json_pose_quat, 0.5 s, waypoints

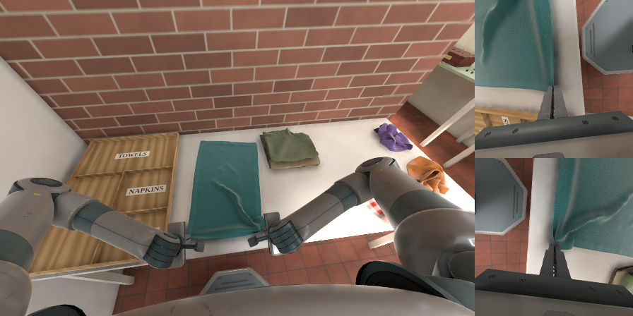R 334 -151 828, 34 1 -94, 94 0 34, 3. L 337 171 830, 34 0 -94, -94 0 -34, 3. Base. Head -7 51. Camera 130 -9 1571, 63 -7 -78, -11 -99 0
{"right": {"position": [0.334, -0.151, 0.828], "rotation": [0.120, 0.695, 0.698, 0.127], "gripper": 0.003}, "left": {"position": [0.337, 0.171, 0.830], "rotation": [0.123, -0.696, 0.696, -0.125], "gripper": 0.003}, "base": [0.000, 0.000, 0.000], "head": [-0.114, 0.884]}

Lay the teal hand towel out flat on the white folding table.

{"right": {"position": [0.301, -0.118, 0.828], "rotation": [0.105, 0.738, 0.659, 0.096], "gripper": 0.002}, "left": {"position": [0.337, 0.206, 0.828], "rotation": [0.116, -0.657, 0.733, -0.128], "gripper": 0.001}}
